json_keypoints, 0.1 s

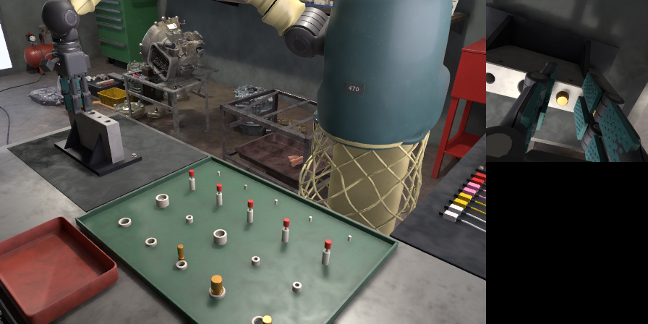R 705 -609 141, 0 -1 -100, -17 -99 1, 30. Camera 1322 345 522, -74 -48 -48, -55 84 0
{"arm": {"points": [704.5, -608.3, 260.6, 708.9, -584.5, 140.4, 700.5, -633.8, 140.8]}}

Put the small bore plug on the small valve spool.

{"arm": {"points": [706.1, -606.8, 263.8, 710.4, -583.1, 143.6, 702.0, -632.6, 144.1]}}
